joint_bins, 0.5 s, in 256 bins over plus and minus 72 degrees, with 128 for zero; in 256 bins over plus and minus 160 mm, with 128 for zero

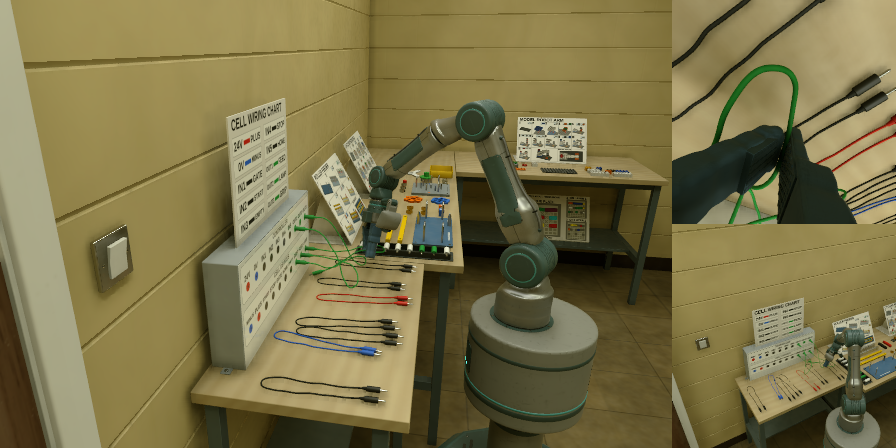R joints 21 20 110 27 56 -77, 506 -81 77, 7 37 -93, -65 72 24, 3. Torso joints 28. Base. Camera 125 1365 716, 30 -89 -34, -95 -32 0

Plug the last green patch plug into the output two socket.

120 132 106 104 162 91 0 128 128 128 128
